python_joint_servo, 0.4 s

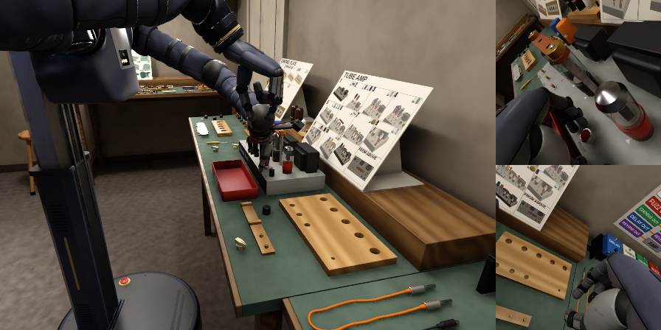R joints 102 84 -95 129 68 -69 50, 459 -331 313, 0 0 -100, 100 0 0, 6, tips 15 32 124, 15 62 125, 6 43 74, -10 40 66, -21 39 60. L joints 65 -9 -94 57 49 -115 151, 508 0 69, 0 10 -99, -10 -99 -10, 32, tips 3 -22 123, 24 -69 125, 6 -69 125, -10 -40 66, -22 -39 60. Torso joints 790. Base. Camera 402 -915 450, 5 92 -38, 100 -6 0
right.servo_j([1.782, 1.461, -1.662, 2.250, 1.183, -1.204, 0.864])
right.gripper.move(0.006)
right.move_thumb(0.015, 0.032, 0.124)
right.move_index(0.015, 0.062, 0.125)
right.move_middle(0.006, 0.043, 0.074)
right.move_ring(-0.010, 0.040, 0.066)
right.move_little(-0.021, 0.039, 0.060)
left.servo_j([1.127, -0.159, -1.643, 0.991, 0.861, -2.011, 2.635])
left.gripper.move(0.032)
left.move_thumb(0.003, -0.022, 0.123)
left.move_index(0.024, -0.069, 0.125)
left.move_middle(0.006, -0.069, 0.125)
left.move_ring(-0.010, -0.040, 0.066)
left.move_little(-0.022, -0.039, 0.060)
torso.move(0.790)
base.move(0.000, 0.000, 0.000)

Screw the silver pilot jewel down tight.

right.servo_j([1.783, 1.460, -1.661, 2.252, 1.183, -1.206, 0.866])
left.servo_j([1.157, -0.252, -1.641, 0.730, 1.026, -2.012, 2.790])
left.gripper.move(0.017)
left.move_thumb(0.015, -0.031, 0.125)
left.move_index(0.024, -0.062, 0.125)
left.move_middle(0.006, -0.062, 0.125)
left.move_little(-0.021, -0.039, 0.059)
